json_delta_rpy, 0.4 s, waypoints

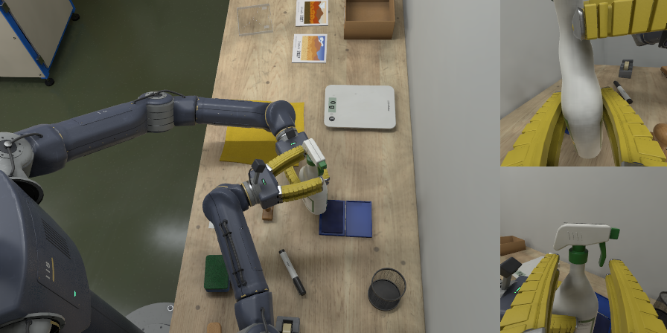R 702 60 1081, 100 3 0, 3 -100 0, 79. L 711 68 962, 3 -99 -14, -100 -3 0, 54. Camera 440 -516 2154, 10 51 -85, 93 -35 -10

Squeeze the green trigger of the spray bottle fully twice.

{"right": {"position": {"x": -41.2, "y": -2.1, "z": -0.1}, "rotation": {"roll": 0.0, "pitch": -0.1, "yaw": -0.1}, "grip": 0.81}, "left": {"position": {"x": -3.4, "y": 19.3, "z": 2.0}, "rotation": {"roll": 0.0, "pitch": 0.0, "yaw": 1.5}, "grip": 0.39}}
